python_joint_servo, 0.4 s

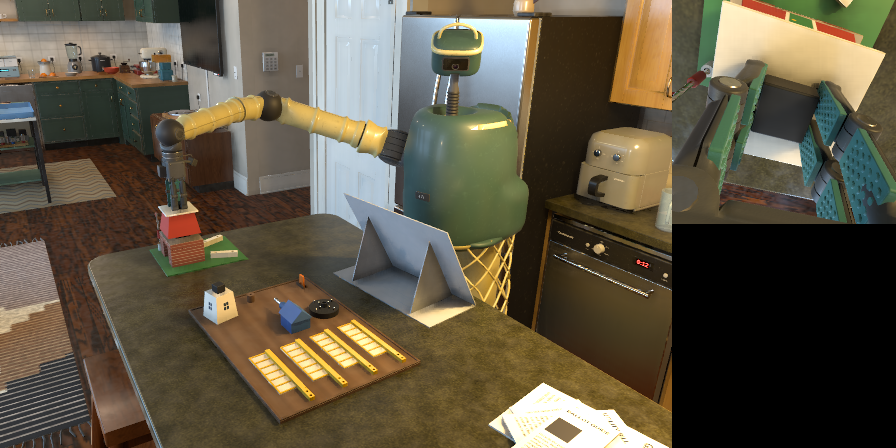R joints 119 47 56 69 112 86 31, 882 -495 201, 0 0 -100, 28 96 0, 36. Torso joints 653. Base. Camera 1785 1093 797, -67 -65 -36, -69 72 0
arm.servo_j([2.073, 0.824, 0.969, 1.196, 1.961, 1.498, 0.541])
arm.gripper.move(0.036)
torso.move(0.653)
base.move(0.000, 0.000, 0.000)

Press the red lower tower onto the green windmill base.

arm.servo_j([2.060, 0.829, 0.965, 1.205, 1.957, 1.481, 0.545])
arm.gripper.move(0.000)
